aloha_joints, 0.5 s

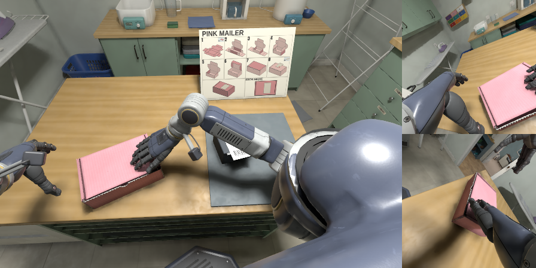R joints 54 44 -77 107 59 -80 -38, 433 -116 922, 12 -12 -99, 26 96 -8, 30, tips 55 104 75, 27 143 96, 4 155 100, -18 145 97, -40 124 84. L joints 58 70 -79 121 46 -76 56, 479 155 1047, 12 -15 -98, -99 6 -13, 96, tips 15 16 120, 21 -110 122, 4 -111 123, -12 -111 120, -28 -108 99. Torso joints 617. Base. Head -32 52. Camera 97 -40 1472, 52 -33 -79, -53 -85 0
[1.019, 1.222, -1.386, 2.114, 0.796, -1.329, 0.975, 1.00, 0.015, 0.016, 0.120, 0.021, -0.110, 0.122, 0.004, -0.111, 0.123, -0.012, -0.111, 0.120, -0.028, -0.108, 0.099, 0.946, 0.767, -1.346, 1.863, 1.031, -1.398, -0.667, 0.31, 0.055, 0.104, 0.075, 0.027, 0.143, 0.096, 0.004, 0.155, 0.100, -0.018, 0.145, 0.097, -0.040, 0.124, 0.084, 0.617, 0.000, 0.000, 0.000, -0.560, 0.906]

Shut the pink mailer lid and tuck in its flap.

[1.018, 1.222, -1.386, 2.112, 0.797, -1.328, 0.974, 1.00, 0.015, 0.016, 0.121, 0.021, -0.110, 0.122, 0.004, -0.111, 0.123, -0.013, -0.110, 0.120, -0.028, -0.108, 0.099, 0.951, 0.759, -1.349, 1.861, 1.029, -1.392, -0.674, 0.29, 0.055, 0.104, 0.074, 0.027, 0.143, 0.096, 0.005, 0.150, 0.106, -0.018, 0.144, 0.098, -0.041, 0.124, 0.084, 0.617, 0.000, 0.000, 0.000, -0.559, 0.906]
